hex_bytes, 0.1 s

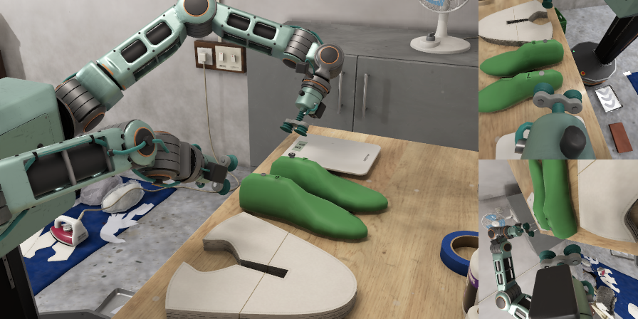R -43 503 907, 56 55 62, -33 83 -45, 40. L 104 516 1127, -48 69 -54, -62 17 76, 40. Camera 637, -2 46 89, 100 4 0

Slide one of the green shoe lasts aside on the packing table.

7BC83A8C591182A8370007BC79383589C8AC6F3000
